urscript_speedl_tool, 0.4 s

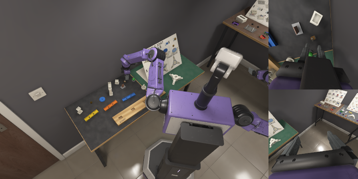R 799 829 765, 20 50 84, 97 -19 -11, 94. L -67 1169 992, -2 100 4, -21 -4 98, 29. Base. Camera 1233, 0 81 59, 100 0 0

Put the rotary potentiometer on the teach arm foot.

speedl(in_tool([0.000, 0.000, 0.000, 0.00, 0.00, 0.00]), a=5) # right
rq_move(0) # right
speedl(in_tool([0.035, -0.006, 0.062, 0.07, 0.01, -0.92]), a=5) # left
rq_move(176) # left
set_base([0.000, 0.000, 0.000])
